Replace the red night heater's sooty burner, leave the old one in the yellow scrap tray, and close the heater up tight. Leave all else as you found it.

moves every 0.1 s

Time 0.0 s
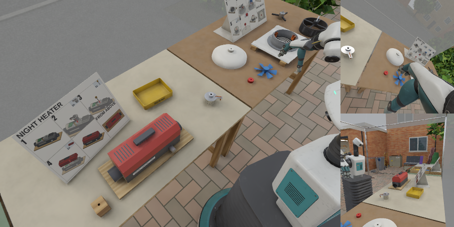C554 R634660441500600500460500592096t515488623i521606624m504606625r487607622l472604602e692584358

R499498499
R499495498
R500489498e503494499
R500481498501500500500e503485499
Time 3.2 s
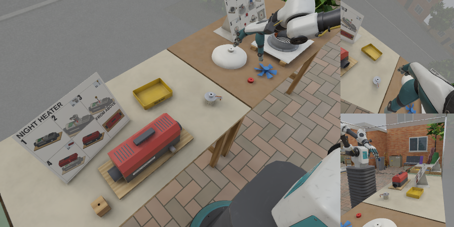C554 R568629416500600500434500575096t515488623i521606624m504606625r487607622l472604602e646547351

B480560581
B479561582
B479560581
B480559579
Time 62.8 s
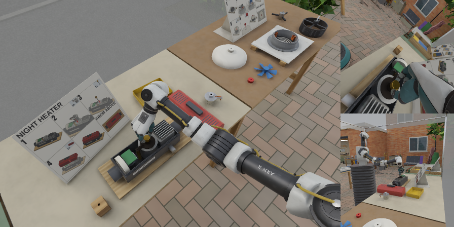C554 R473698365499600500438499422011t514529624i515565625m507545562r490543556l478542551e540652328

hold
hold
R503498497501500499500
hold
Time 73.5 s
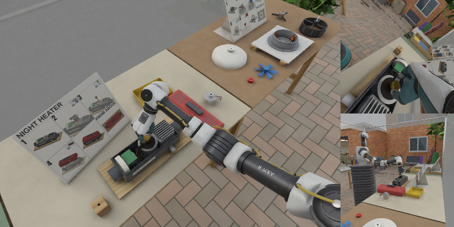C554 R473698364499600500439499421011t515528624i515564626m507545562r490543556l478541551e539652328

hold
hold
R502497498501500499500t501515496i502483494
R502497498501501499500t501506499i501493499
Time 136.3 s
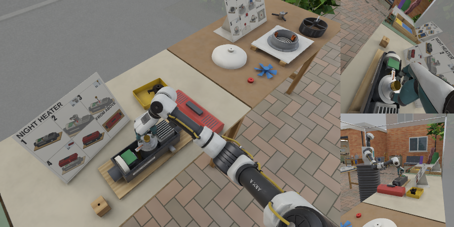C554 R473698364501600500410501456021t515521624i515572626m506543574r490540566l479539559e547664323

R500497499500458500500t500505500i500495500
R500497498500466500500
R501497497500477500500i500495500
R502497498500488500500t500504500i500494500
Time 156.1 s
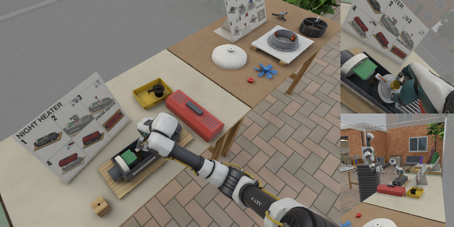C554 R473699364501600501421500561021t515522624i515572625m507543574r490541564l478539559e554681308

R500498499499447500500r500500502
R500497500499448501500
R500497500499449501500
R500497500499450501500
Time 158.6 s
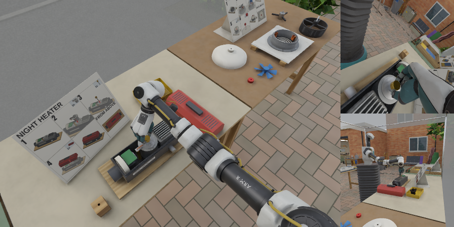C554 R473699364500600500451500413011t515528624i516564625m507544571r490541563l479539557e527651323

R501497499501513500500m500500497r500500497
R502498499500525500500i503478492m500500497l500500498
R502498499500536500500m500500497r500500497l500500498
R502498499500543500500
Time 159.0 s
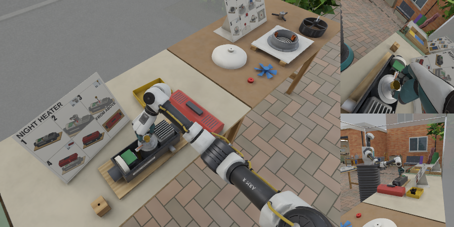C554 R473699364501600500422501437010t515529624i516564625m507544567r490541559l479540554e539660324

R501497498500546500500m500500497r500501497l500501498
R501498498500547501500
R501498498500547501500t504521493m500500497r500501498l500501498
R501498498500547500500
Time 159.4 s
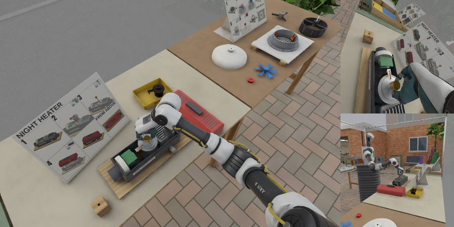C554 R473699364500600499400500498010t514529624i516565625m507544564r490541557l478541552e558669322

R500498498500548500500
R500498498501548500500m500501499r500501499
R500498498501544500500
R501498498500538500500
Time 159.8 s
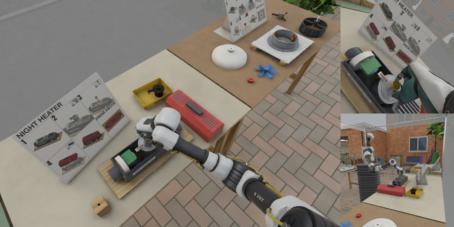C554 R473699364500600499418500557011t515529624i516565625m507545563r490542556l478541551e558678313

R501498498500532500500
R501497498501529500500
R501497498501528499500
R500497499500528499500
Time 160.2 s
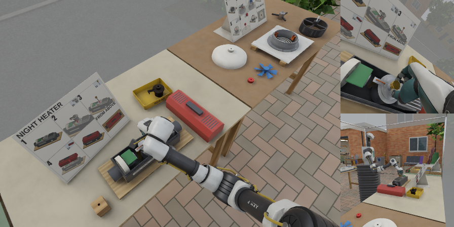C554 R473699364499600500447500585011t515529624i516565625m507545562r490542556l478541551e549682304

R500497498500528499500
R500497498500528500500
R500497498501527500500
R501497498500528500500
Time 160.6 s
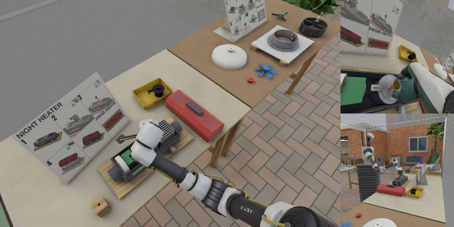C554 R473699364499600500483500599011t515529624i516565625m507545562r490542556l478541551e539683298

R500497498500528499500
R501497498500527499500
R501497498500527499500
R501497498500526500500t506521493r499501500
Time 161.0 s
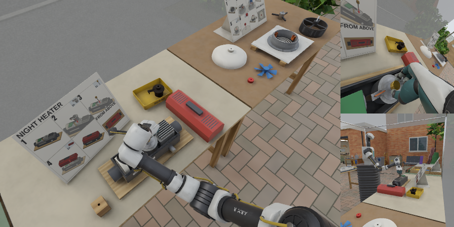C554 R473699364500600500521500598011t513529624i517565625m507545562r490542556l478541551e529680295

R501497498500520500500
R501498498500495500500
hold
Rt508521493
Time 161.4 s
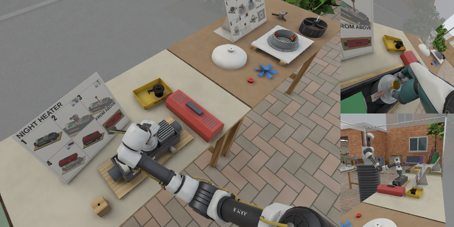C554 R473699364499600500521500598011t515529624i516565625m507545562r489543556l478541551e528680295

R500498499
hold
Rt504515496i501484495
R501496499t501504499i500495499
R501493499t500499500i500501500
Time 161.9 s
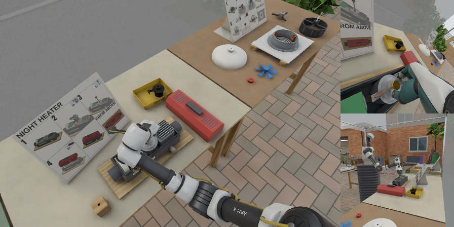C554 R473699364500600500521500598012t515528624i516565626m507545562r489543556l478541551e528680295

R502486499t501497500i501503500
R504479501500501500500t501495500i501505500m500500501
R512475509500504500500t500486500i500515500m500499505r500500503l500499504
R522477519500507500500t500488500i499512500m500499506r500497506l500499503
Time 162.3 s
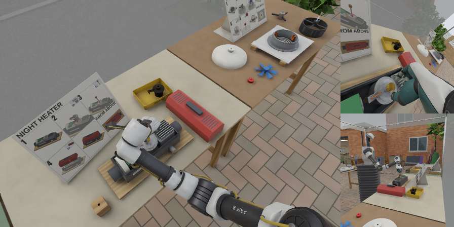C554 R475692366500600500523501597022t515522624i517572626m507545564r490543557l478541552e528678298

R532484531500511500500t500492500m499500506r500499504l501497504
R539493538500513500500t500498500i499501500m499500506r501497504l501499504
R543498539500515500500m500499505r501498503l501499504
R544499537500515500500m500499504r500499503
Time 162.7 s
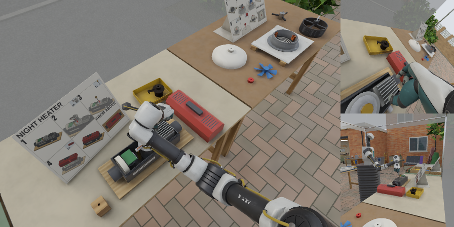C554 R489689380499600499539501592033t515514624i515580626m506544572r490539563l479539558e536673310

R545499537501515499500l500500502
R546500538501514499500r500501501
R545501537500514500500r500501502
R544501537500515500500
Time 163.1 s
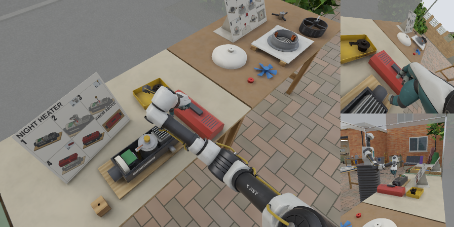C554 R508690396500600500557501582032t515514624i515579626m506543574r490540565l479539559e547668320

R543501536501515500500
R542502535501514500500
R535507530501511500500
R525512522501508500500
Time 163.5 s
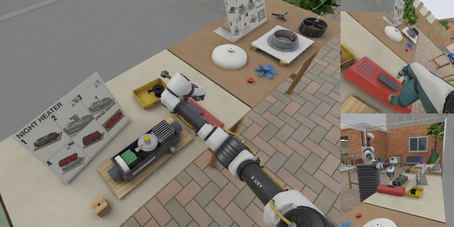C554 R524692411499600500572501569032t515514624i515579626m506543574r490540566l479539559e550660327

R514516511501504499500
R506515502
R501510498
R501502498500500500500
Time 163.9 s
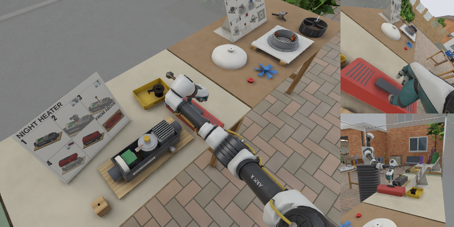C554 R528698415500600500575500566032t515514624i515579626m506543574r490540566l479539560e550660327

hold
hold
hold
Rt500497501i501505501m500500506
Rt500489501i503514501m499507525
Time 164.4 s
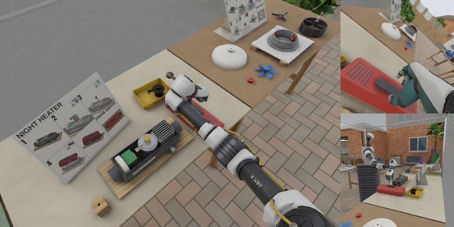C554 R528699415500600500575500566034t515513625i515581626m506543575r490540566l479539559e550660327

Rt500480500i505519500m499532545
Rt500478498i504519498m500557543
Ri503513497m501549524
Ri504507498m501534505
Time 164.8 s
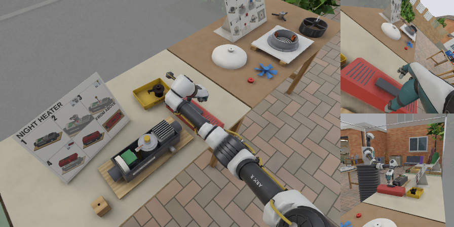C554 R528699415500600500575500566093t515490624i520603625m506592626r490540566l479539559e549660327

Rm501514499
hold
R501500498t500506501i501490501m500491500
R501508498t500511501i500485501m500487500
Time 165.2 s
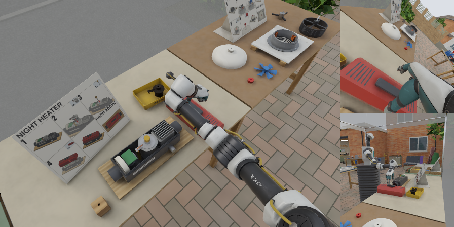C554 R528699415500600500575500566096t515488623i524606624m506606625r490540566l479539559e550660327

R500516499501499500500t500515501i500486500m500487500
R500519499t500513500i500488500m500488500
R500517499t500512500i500487500m500488500
R500512498t500513500i500487500m500488500
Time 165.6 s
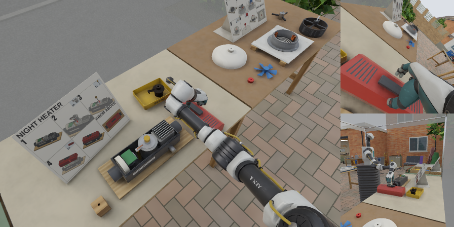C554 R528706415500600500574500567064t515506624i524585625m506586625r490540566l479539559e548662325

R500507498t500502500i500498500m500496500
Rt500510500i500497500m500497500r500500499l500500499
Rt500503500i500497500m500495500r500499500l501500500
Ri500495500m500495500r500499500
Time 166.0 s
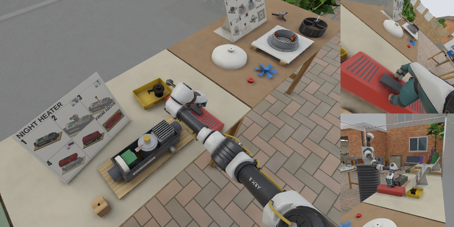C554 R528709415500600501574500567047t515516625i524578625m506579625r490540566l479539559e548662325

Rt500504500i500495500m500495500r500500501l500500501
R500498498i500495500m500495500
Rt500504500i500495500m500495500
Rt500504500i500495500m500495500
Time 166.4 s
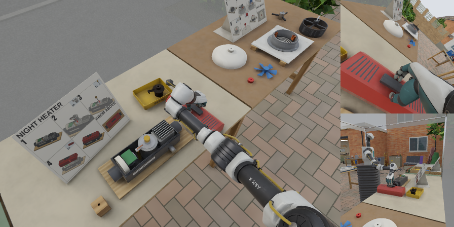C554 R528709415500600501574499567037t515520625i524572625m506572625r490540567l478539560e548662325

Rt500504500i500495500m500495500
Rt500505500i500495500m500495500r500500499
Rt500505500i500500499m500495500
Rt500505500i500501500m500495500
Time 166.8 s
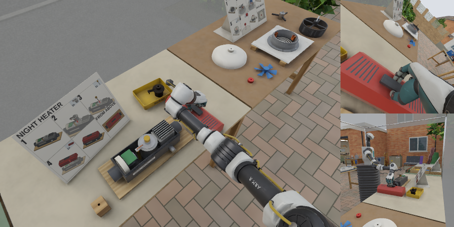C554 R528709415500600501574499567027t515525625i524567625m506567625r490540566l478539560e548662325

Rt500505500i500502500m500500499
Rt500508498i500496500m500496498l501500499
Rt502519494i499490498m499490496r500500497l501500497
Rt503529489i498485496m499484494
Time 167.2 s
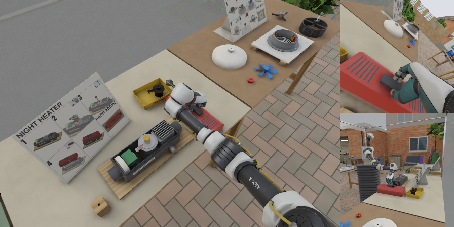C554 R528709415500600501574500567023t515528624i524566625m506566625r490540564l479539558e548662325

Rt503529489r500500497l501500497
Rt503530488i498486495m499483493r500500497l501500497
Rr500500497
Rr500500497l500500498
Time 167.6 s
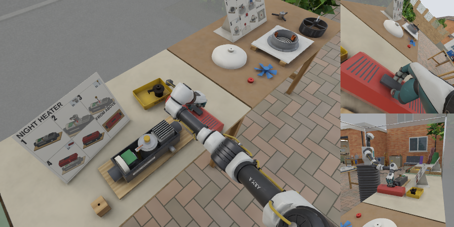C554 R528709415500600501574499567022t515528624i523565625m505565625r490540561l479539555e548662325

Rr500500497l500500498
hold
Rr500501498l500501498
R501497498
hold
Rr499501499l500501499
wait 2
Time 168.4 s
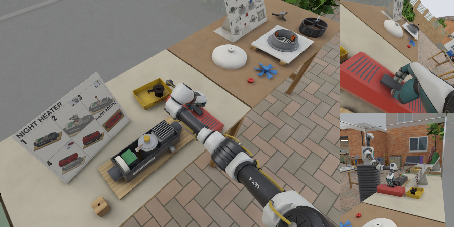C554 R528709415500600501574499567022t515528624i523566625m505565625r490541557l479541552e548662325

R501491498r500501499l500501499
R501483498
R500467498
R500454498
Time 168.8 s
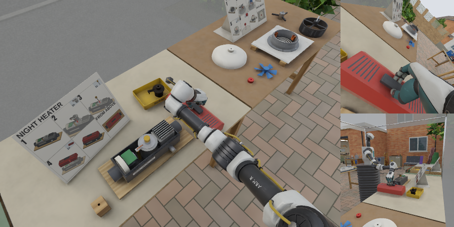C554 R528703415500600501574499567022t515529624i523566625m505565625r490542556l478542551e549661326

R500444497
R500443496
R496445494
R492450490500497500500
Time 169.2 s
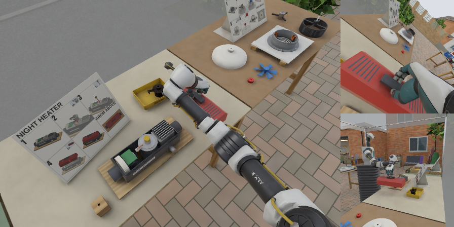C554 R527682414500600501574499567022t515529624i523566625m505565625r490542556l478542551e550656330

R486463485500489500500
R481477480500481500500
R475489474499475500500t501529489r500501500
R470495469499473500500
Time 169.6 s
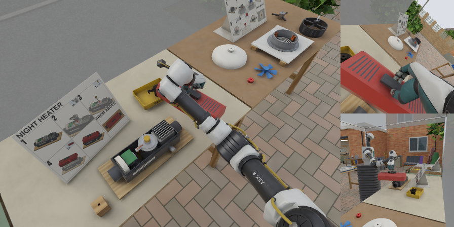C554 R519671406500600501557499582022t515528624i523566625m505565625r490542556l478542551e553657329

R467499466499472500500
R466500466500472500500
R465499466500472500500
R464498466499472501500
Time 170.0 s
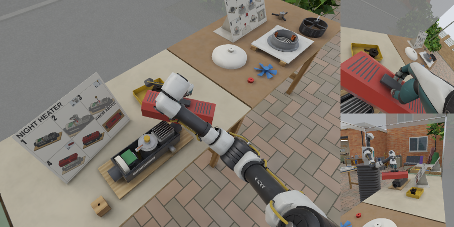C554 R505672393500600501520499598022t515528624i523566625m505565625r490543556l478542551e555664325

R465497467499473501500
R465497468500472501500
R465497468500472500500
R466497468500472500500
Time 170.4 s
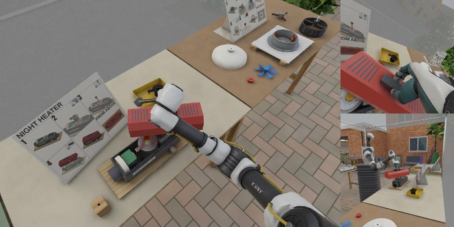C554 R491672380500600500482500598022t515528624i523566625m505565625r490543556l478542551e552669321

R466497467500472500500
R466497466500473501500
R468499466499473501500
R473503469500475500500
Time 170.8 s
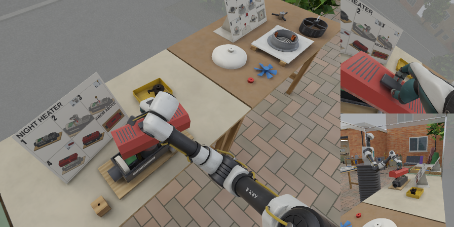C554 R477672367500600500445500584022t515528624i523566625m505565625r490543556l478542551e545673315

R483517478501483501500
R493530486503493503500
R500531494503499503500
R501520497
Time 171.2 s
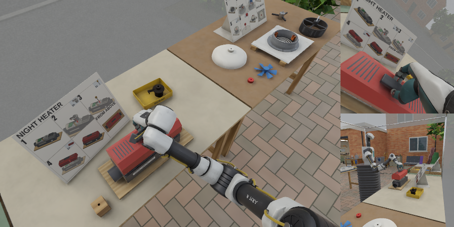C554 R472682361498600503433496574022t514528624i523566625m505565625r490543556l478542551e548679309

R501507499
R500501499500500501500
hold
hold
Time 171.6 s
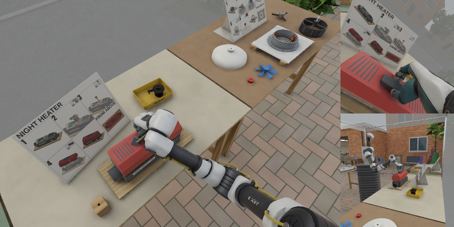C554 R472685361496600503433495574022t514528624i523566625m505565625r490543556l478542551e550680308

hold
hold
hold
R500498499
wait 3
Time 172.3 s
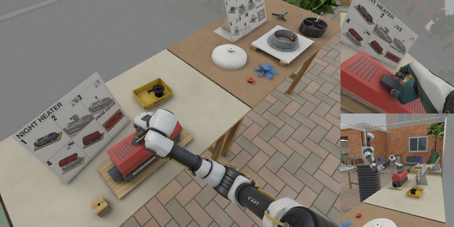C554 R472685361496600503433495574022t514528624i523566625m505565625r490543556l478542551e550680308

R501501498501500500500
R501504497502499500500
R500505497
R499503499
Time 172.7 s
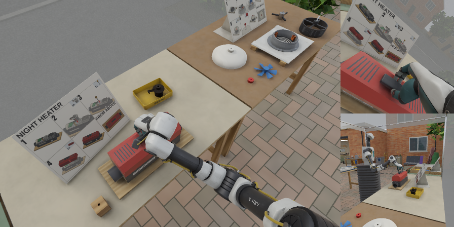C554 R472687361496600505433494574022t514528624i523566625m505565625r490543556l478542551e550681307

R497501501500500499500
R496500503499500499500
R496500503498500498500
R498503502497500497500
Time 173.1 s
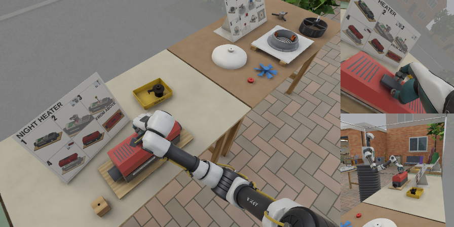C554 R471689362499600502433497574022t514528624i523566625m505565625r490543556l478542551e548680307

R500503500
R501503499
R501503498
R500503498
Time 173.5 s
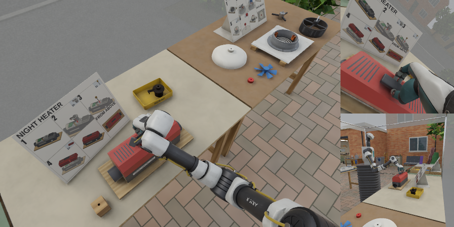C554 R471690362500600502433499574022t514528624i523565625m505565625r490543556l478542551e547680307

hold
R500503499
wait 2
R500500499
R500498499
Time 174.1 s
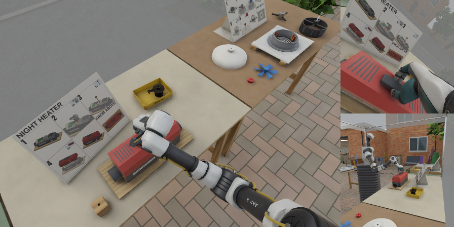C554 R471690362500600501433499574022t514528624i523565625m505565625r490543556l478542551e547680307

R500496499
R500494499
hold
hold
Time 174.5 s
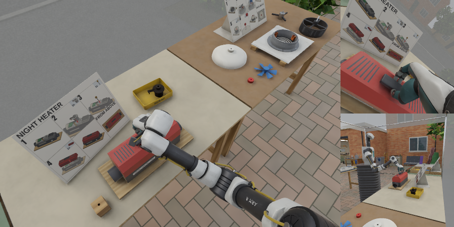C554 R471690362500600501433500574022t514528624i523565625m505565625r490543556l478542551e547680307

R501496498t501523492i499490497m501488495
R501497499t500508498i500496499m500496499
R500499499t500499500i500501500m500501500
R500497499t500497500i500503500m499503500
